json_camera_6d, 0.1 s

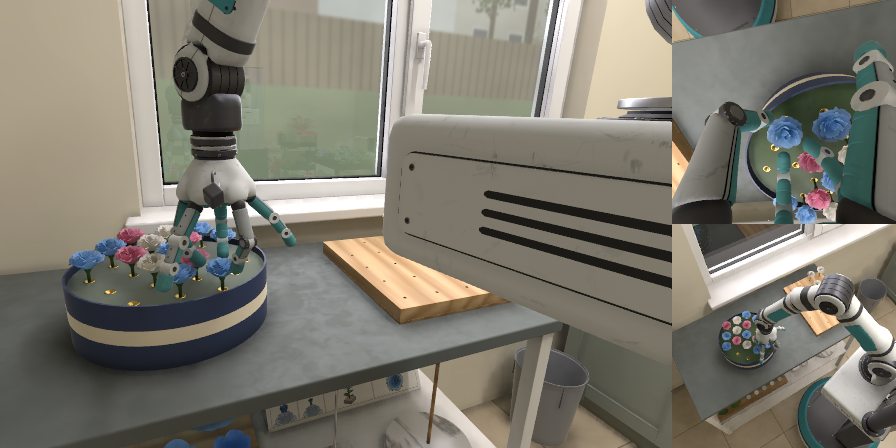R -167 51 574, -2 95 30, -77 -21 60, 49, tips 0 -33 146, 105 -34 135, 19 26 146, -19 26 146, -105 -34 135. Base. Camera 347, 3 -96 -28
{"arm": {"position": [-0.167, 0.051, 0.574], "rotation": [-0.637, 0.217, -0.739, -0.770, -0.205, 0.604], "gripper": 0.049, "thumb": [0.000, -0.033, 0.146], "index": [0.105, -0.034, 0.135], "middle": [0.019, 0.026, 0.146], "ring": [-0.019, 0.026, 0.146], "little": [-0.105, -0.034, 0.135]}, "base": [0.000, 0.000, 0.000]}

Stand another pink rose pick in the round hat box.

{"arm": {"position": [-0.168, 0.051, 0.574], "rotation": [-0.637, 0.217, -0.739, -0.770, -0.206, 0.604], "gripper": 0.051, "thumb": [0.000, -0.033, 0.147], "index": [0.112, -0.036, 0.130], "middle": [0.020, 0.027, 0.147], "ring": [-0.019, 0.026, 0.146], "little": [-0.111, -0.036, 0.130]}, "base": [0.000, 0.000, 0.000]}
